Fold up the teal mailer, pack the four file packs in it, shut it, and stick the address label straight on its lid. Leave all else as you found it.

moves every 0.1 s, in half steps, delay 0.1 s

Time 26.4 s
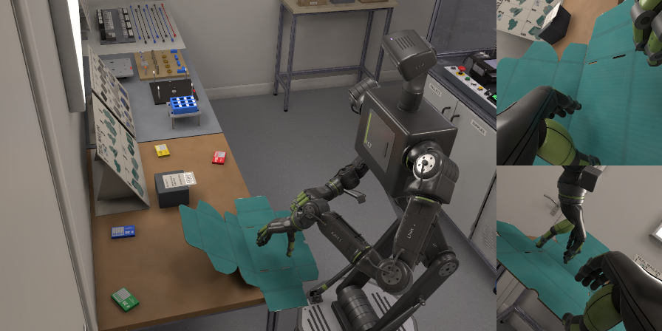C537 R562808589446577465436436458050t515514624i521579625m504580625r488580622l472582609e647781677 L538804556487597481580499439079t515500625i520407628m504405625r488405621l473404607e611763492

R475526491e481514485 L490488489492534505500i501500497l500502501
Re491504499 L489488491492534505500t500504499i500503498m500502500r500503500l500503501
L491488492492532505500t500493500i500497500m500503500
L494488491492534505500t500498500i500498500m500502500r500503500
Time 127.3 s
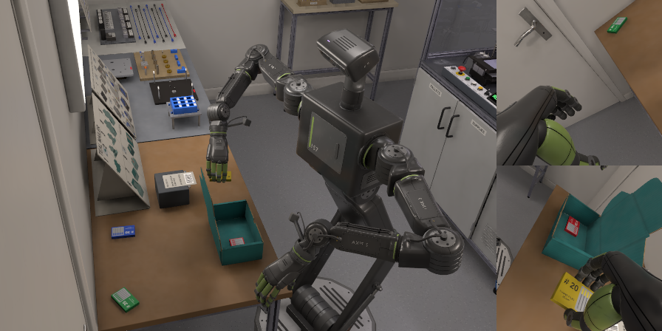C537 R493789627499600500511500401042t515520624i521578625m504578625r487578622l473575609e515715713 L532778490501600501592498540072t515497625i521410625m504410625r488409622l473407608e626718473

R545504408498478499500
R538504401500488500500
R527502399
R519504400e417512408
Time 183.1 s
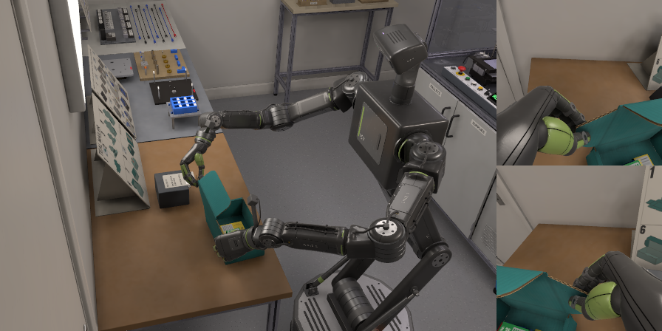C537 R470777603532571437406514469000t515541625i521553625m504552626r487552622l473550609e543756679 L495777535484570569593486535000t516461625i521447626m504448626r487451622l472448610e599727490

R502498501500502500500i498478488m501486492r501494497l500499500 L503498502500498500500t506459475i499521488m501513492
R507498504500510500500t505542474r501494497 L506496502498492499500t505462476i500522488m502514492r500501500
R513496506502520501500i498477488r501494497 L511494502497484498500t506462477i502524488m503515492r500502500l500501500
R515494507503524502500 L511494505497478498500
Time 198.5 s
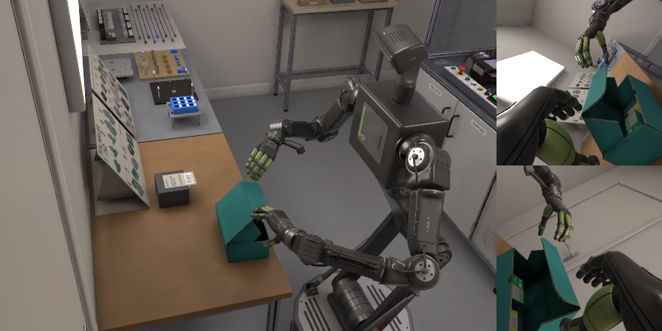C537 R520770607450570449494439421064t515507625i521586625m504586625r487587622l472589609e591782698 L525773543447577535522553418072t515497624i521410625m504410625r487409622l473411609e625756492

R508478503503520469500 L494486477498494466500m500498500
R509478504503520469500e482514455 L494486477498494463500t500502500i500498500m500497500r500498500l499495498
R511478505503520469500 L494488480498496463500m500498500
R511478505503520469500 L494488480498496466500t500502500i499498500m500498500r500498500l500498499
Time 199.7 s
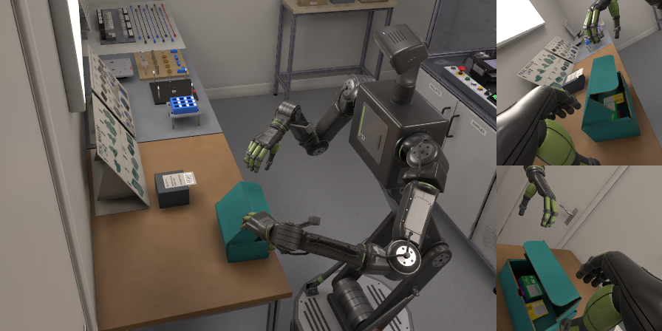C537 R524762608474590465446457427064t515507625i521586625m504587625r487587622l472589609e579785683 L523769533491595531550531419080t515500624i521406626m504406625r487406622l473407608e610745490

L499500502
R501500503 L498500503
hold
hold
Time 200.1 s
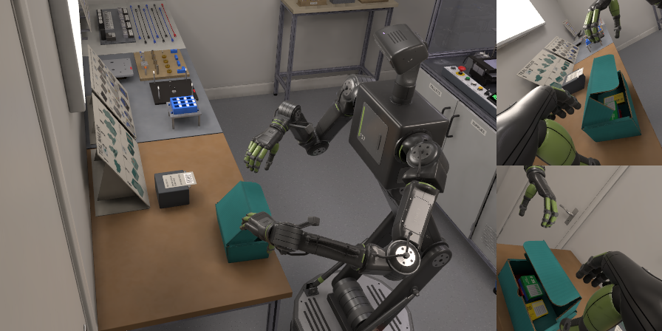C537 R524763608475590465446457427064t515507625i521586625m504587625r487587622l472589609e580785683 L522770533491595531550531419080t515500624i521406626m504406625r487406622l473407608e609745491

R501494484499508502500 L467514503491502492500t500502500i500498500m500498500r500497500l499496498
R500488467499516502500 L432530502480504483500t500505500i500496500m500495500r500495500l499494497
R496488462499520502500 L415534502475504479500
R496488462499520502500 L417534503476504482500t500504500i500496500m500496500r500496500l499493497
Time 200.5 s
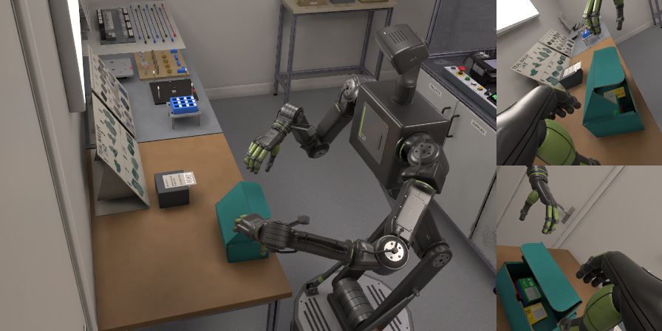C537 R523761603471590467441456432064t515507625i521586625m504587625r487587622l472589609e578786675 L513774533500597523551520416086t515504624i521403626m504403625r487402622l473406607e593742499

R501488462499518502500e487502454 L428538520479504484500
R501488462497518501500e480494468 L441544536482502488500
R499490461498520503500e475490472 L460544551487500494500
R499492457498520503500e473490468 L476542563494500498500
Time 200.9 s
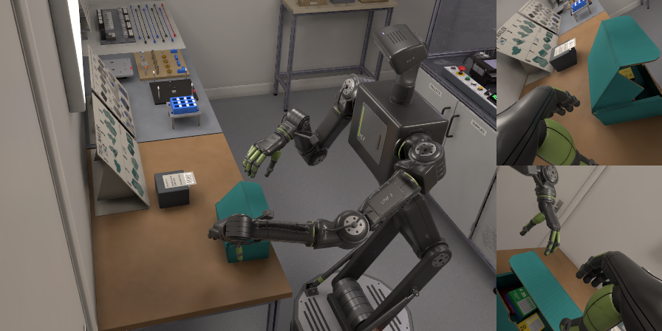C537 R522759595466589470432455442064t515507625i521586625m504587625r487587622l472589609e574785666 L498784537511599509550502414092t515507624i521399625m504400625r487399622l472400604e576737516

R502494453498518503500e476490468 L486548570
R504498450498518503500e480490468 L489554569
R502506449496518507500e484490473 L496548554
R502512449495516508500e488494478 L505540537
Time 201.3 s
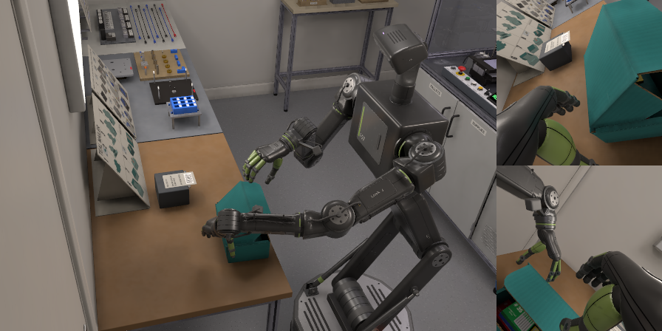C537 R522759584459588474426452453064t515507625i521586625m504587625r487587622l472589609e570783659 L494795552512599508550501413092t515506624i521399625m504400625r487399622l472399604e572741525

R504518450495514508500e491494477 L516522520
R503518454496514507500e490492479 L520508513
R502510471497508505500e494494487 L516498505
hold
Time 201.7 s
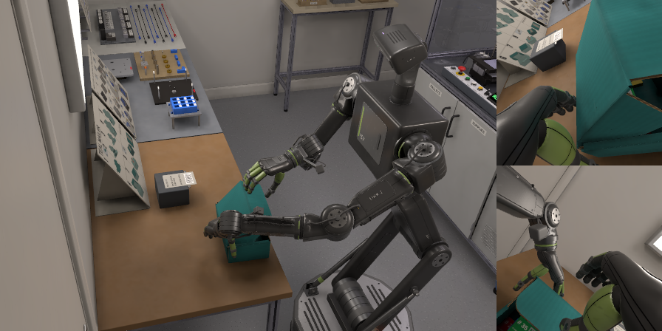C537 R521763574452584476424446463064t515507625i521586625m504587625r487587622l472589609e568782655 L497800556511599507550501414092t515506624i520399625m504400625r487399622l472399604e575745523

hold
Li501501500
hold
hold
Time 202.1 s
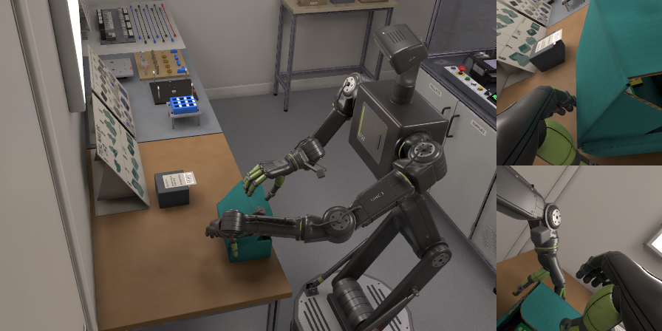C537 R521763573451584476424446464064t515507625i521586625m504587625r487587622l472589609e568782655 L497800556512599507550501414091t515507624i521400626m504400625r487399622l472399604e575745523

L504496500
hold
hold
hold
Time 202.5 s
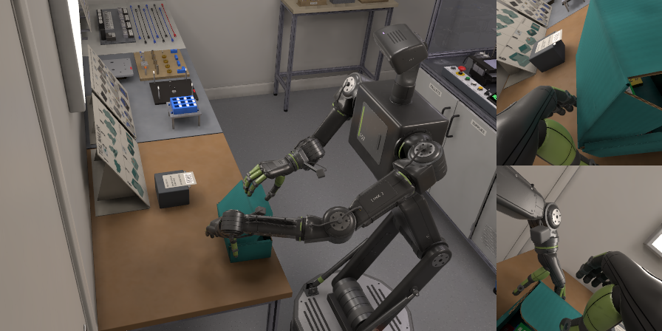C537 R521763573451584476424446464064t515507625i521586625m504587625r487587622l472589609e568782655 L497800556511599507550501414091t515506624i521400625m504400625r487399622l472399604e575745522

Li500499500
R502504504499500502500t500504500i500495500m500495500r500495500l500496500
R506512506498500506500
R507516507497500508500t500511500i500488500m500488500r500488500l500489500
R507516507495498508500t500501500i500499500m500499500r500494500l500494500 L503496502
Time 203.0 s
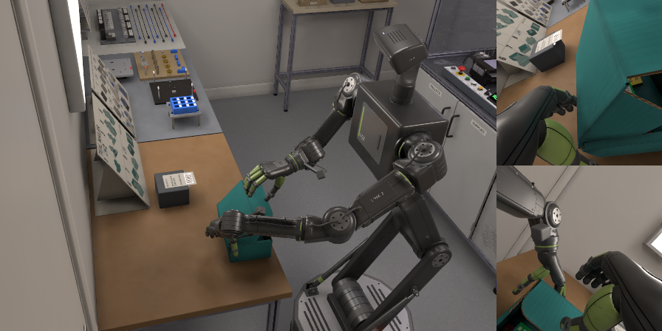C537 R522765574449582475426443464056t515511625i521581625m504582625r487582622l473585609e570783658 L497800556512599507550501414092t515506624i521399625m504400625r487399622l472399604e575745522

R508522505495498508500t500505500i500497500m500499500r500494500l500494500
R507532504493500510500t500503500i500496500m500496500r500497500l500497500 Li500501500
R501536503496500509500i500495500m500495500
R493534500t500504500m500495500
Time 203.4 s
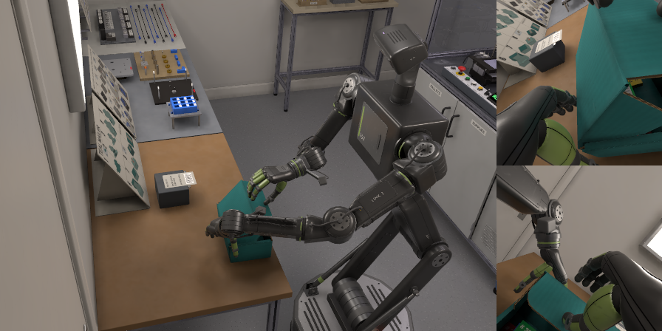C537 R522771575444578472430437466043t516518625i521575626m504577626r487575622l473577610e575786665 L498800556511599507550501414092t515506624i521400625m504400625r487399622l472399604e575745522

R488530497t500504500i500498500m500499500
R485528497t500506499i500496499m500499499e496498509
R488530500t500501500i500499500m500499500e496498509
R488534500i500501500
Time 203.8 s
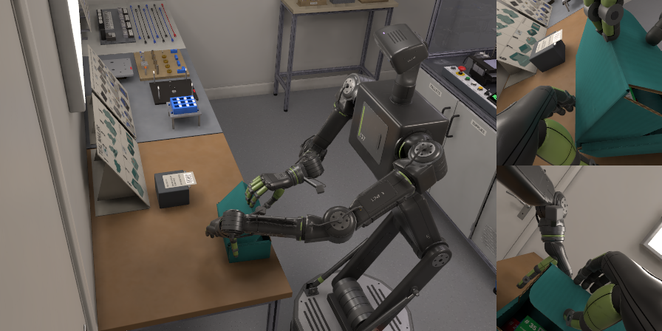C537 R520776574442576470432435466036t516522624i521571624m504574625r488574622l473576610e576786667 L497799556511599507551501414092t515506624i518398625m504400625r487399622l472399604e575745522

R489538502t499498500
R491544503 Li506504501
R493544503 Li507504502
R506530502i500502501 Li504503501
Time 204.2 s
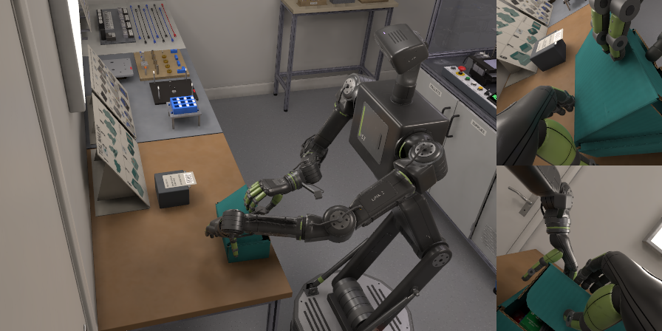C537 R519783574443577471431436466039t515520624i521573625m504573625r488574622l473576610e578787668 L497800556512599507551500414092t515506624i520399625m504400625r487399622l472399604e575745522

R512522503503500492500t500496500i500506501m500504500r500504500l500504500
R517514504511500479500t500495500
R519504500515500469500t500489500i500510500m500509500r500508500l500507500
R518502498516500468500t499490500i500508499m500508500l500506500
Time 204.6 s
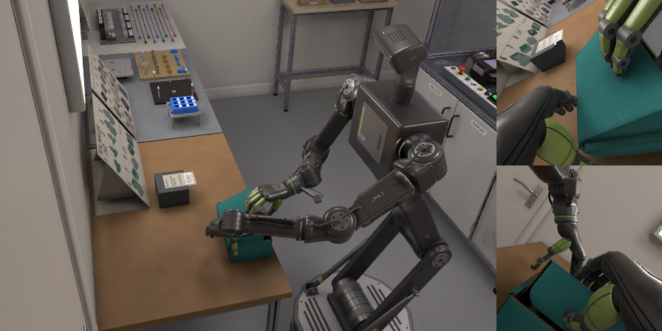C537 R522788574451584476425446463047t515516624i521580626m504577625r487577622l473580610e578787666 L498799556511599507551501414091t515506624i522401626m504400625r487399622l472399604e575745522

R516502498512500477500t499492500i500506499m500507500
R510500499507500490500t500499500e487494487
R506500502502500497500t501503500i501499500 Li499499500
Ri501497500m501499500 Li498498500
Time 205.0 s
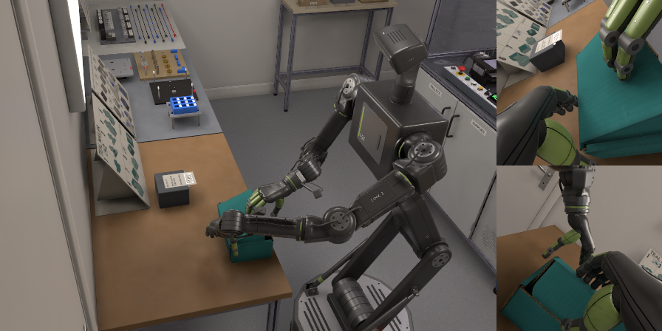C537 R525788574463591482418459460064t514508624i521588625m504587625r487583622l473585610e575786662 L498800556512599508550501414091t515506624i523402626m504400625r487399622l472399604e575745522

Ri501496500m501498500
Rt500501500i500494500m501497500
Ri500494500m500496500
Ri500493500m500495500
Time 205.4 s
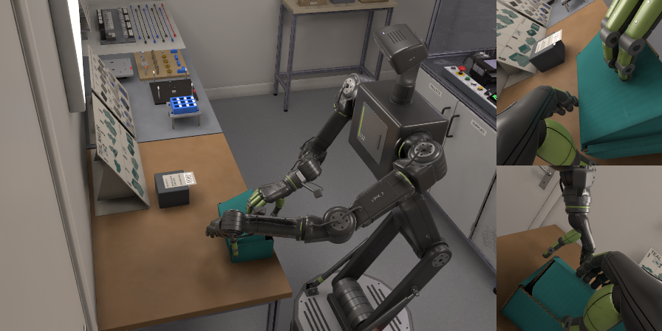C537 R525788574463591482418459460060t515511624i522587625m504586625r487583622l473585610e575786662 L498800556512599507550501414092t515506624i521400626m504400625r487399622l472399604e575745522

hold
Ri499494501m500496500
Ri499494501
Rt500498500i499497501m500499500r500503500l500502500
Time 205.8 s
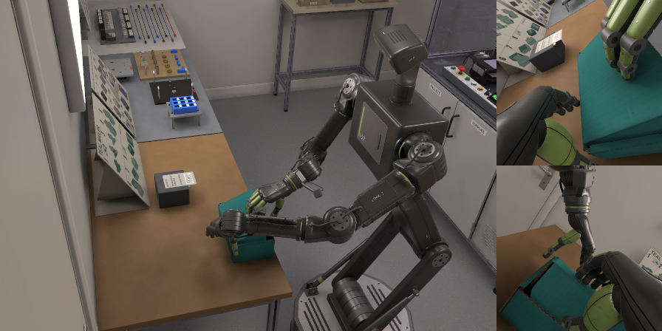C537 R525788574463591482418459460057t515511624i521584625m504583625r487583622l473585610e575786662 L498800556512599507550501414092t515506624i521400626m504400625r487399622l472399604e575745522

R506508502i500498500m500501500
R512516503501502498500t499500500i500496500m500499500r500501500l500500499
R511524505499502502500t500501500r500499500l500500499
R508528505496500507500t500503500i500498500m500499500r500498500l500499500
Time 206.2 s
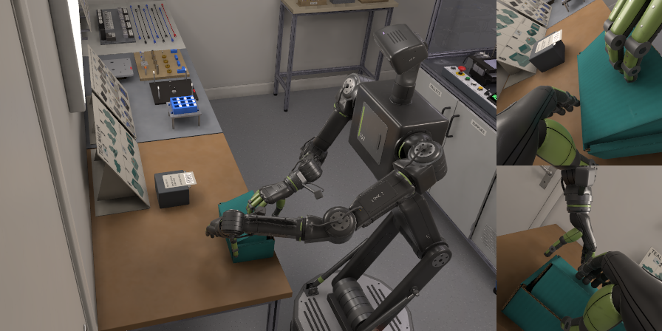C537 R526790574464591482418459461058t515510624i521583626m504583625r487585622l473586609e577787663 L498800556511599507550501414092t515506624i521400626m504400625r487399622l472399604e575745522

R505524508495500511500t500503500m500499500r500494500l500495500 L508498503
R503518507493502515500t500505500l500494500 L513498506
R503514507494502513500t500505500 L516500505
R506510506497500508500 L515500503
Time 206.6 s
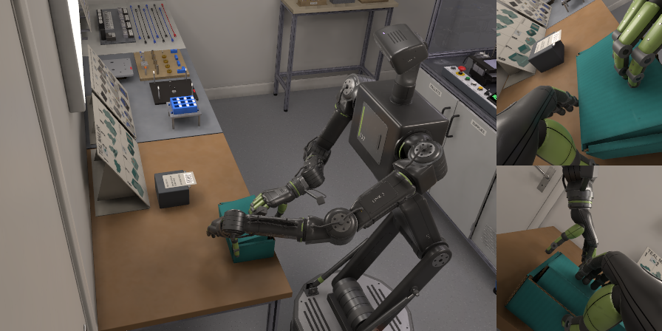C537 R527795575456587478421451463055t515513624i521583626m504583625r487579622l473581609e582788667 L499799556511599507550501414092t515506624i521400626m504400625r487399622l472399604e577746520

R502508504502500497500i500497500m500497500 L511500502
R499508502507500485500t500503500i500496500m500495500r500498500l500498500 L508500503i501502500
R496506500508500484500t500503500i500496500r500497500
R496506500507500485500t500504500l500497500
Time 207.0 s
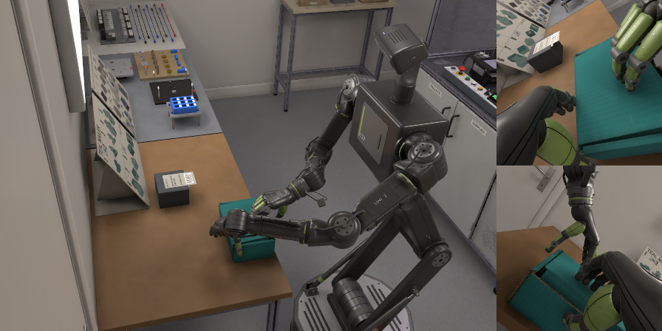C537 R527796575460590481419455461050t515516624i521580626m504581625r487578622l473580609e581788666 L501800557511599508551501414092t515506624i520399625m504400625r487399622l472399604e578747519

R497508501505500489500t500505500i500497500m500497500r500497500l500497500 Li502502500
R499508502 L503500502
Rt500506499m500497500r500498500
Ri500497499m500496500l500499500 Li503502501
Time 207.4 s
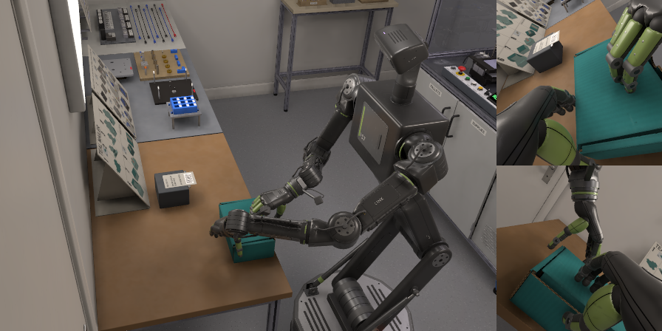C537 R527796575464592482417460460048t515516624i521579625m504580624r488574622l473576609e579788665 L501800556511599508551501414092t515506624i520399625m504400625r487399622l472399604e578747519

hold
Li503503501
hold
R503508502506502487500t500505500i500498500m500497501r500501500l500501500
R505504503512506474500t500501500i500500501m500499501r500504500l500504500
R503504502516504468500t500498500i500501500m500500501r500506500l500505500e474488459
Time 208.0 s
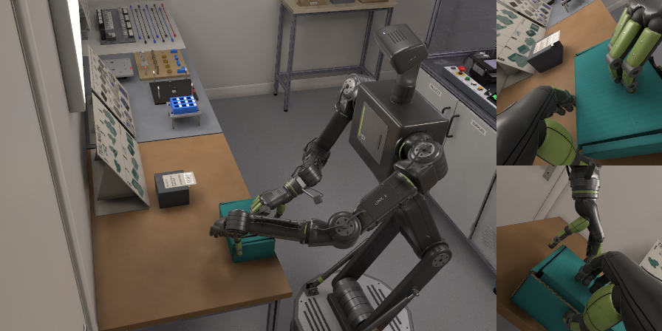C537 R527796575471595486414468461048t516518624i521580625m505581625r487575622l473577609e578787661 L501800557511599508551501414092t515506624i521400625m504400625r487399622l472399604e578747519

R502506501517502466500t499496500r500506500l500505500
R502510501513500473500m499498500l500504500 Li503503501
R502516501508500484500m499497501
R502522504t500499500
